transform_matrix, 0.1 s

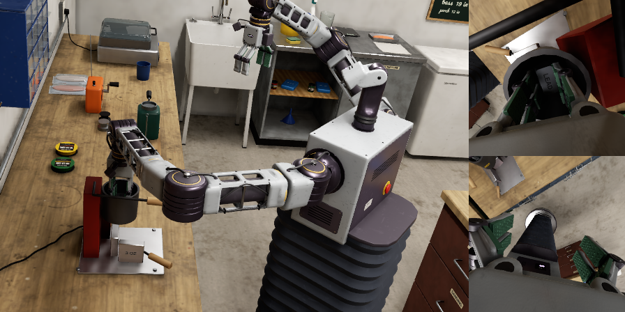R 430 15 615, 0 0 -100, 0 -100 0, 112. L 586 419 223, 0 0 -100, 82 57 0, 30. Camera -470 1454 1231, 47 -74 -49, -79 -59 14
right matrix: 1.000 -0.001 -0.003 0.430 -0.001 -1.000 -0.002 0.015 -0.003 0.002 -1.000 0.615; gripper: 0.112
left matrix: -0.572 0.820 -0.001 0.586 0.820 0.572 -0.002 0.419 -0.001 -0.002 -1.000 0.223; gripper: 0.030

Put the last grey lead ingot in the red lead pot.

right matrix: 1.000 -0.001 -0.001 0.430 -0.001 -1.000 -0.001 0.015 -0.001 0.001 -1.000 0.615
left matrix: -0.572 0.820 0.001 0.586 0.820 0.572 -0.003 0.417 -0.003 -0.001 -1.000 0.219; gripper: 0.016
